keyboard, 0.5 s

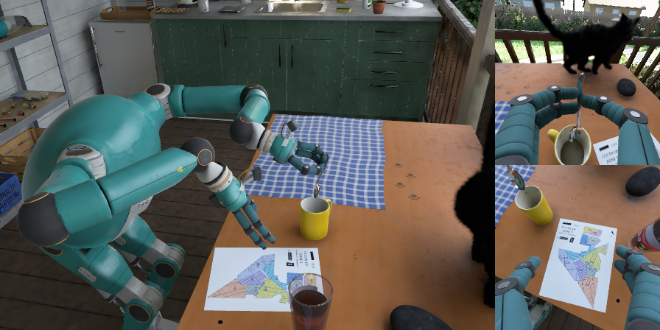R 1 613 788, 52 85 12, 20 1 -98, 112, tips 0 -65 145, 12 64 146, -12 64 146. L 176 563 945, 89 31 -32, -33 -1 -94, 1, tips 0 12 131, 12 -7 130, -12 -6 130. Camera 783, -2 50 86, 100 4 0

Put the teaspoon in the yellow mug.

L> d4 f51 s2 x1
